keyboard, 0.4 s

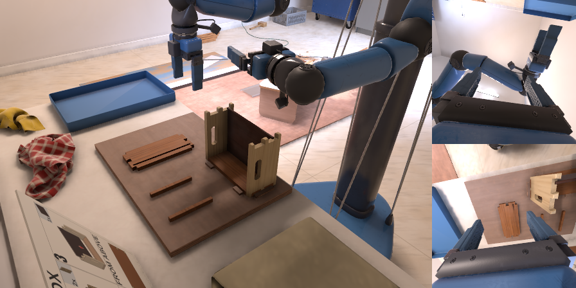R -84 396 909, 0 100 0, 58 0 -82, 94. L 83 284 826, -40 0 92, -92 0 -40, 94. Base. Camera 617, 0 56 83, 100 1 0

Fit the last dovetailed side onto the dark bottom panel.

B 57 0 0.0
